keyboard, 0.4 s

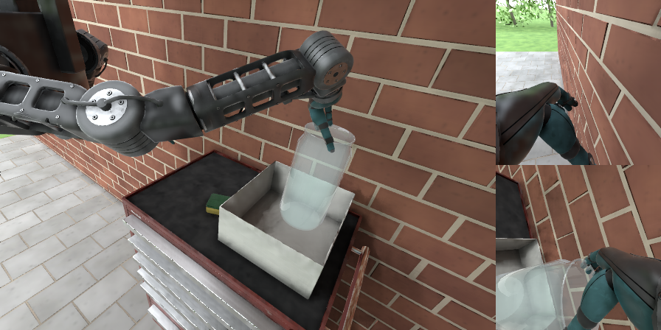R 219 230 525, 45 89 -5, 7 2 100, 96, tips 16 -17 120, 21 112 120, 4 110 123, -13 110 120. L -363 545 1023, 37 81 46, 85 -10 -51, 96, tips 15 12 123, 21 -106 124, 4 -106 125, -13 -107 122. Base. Camera 544, 5 54 84, 99 -10 0

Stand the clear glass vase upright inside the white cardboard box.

R> f27 thumb -1 1 -1
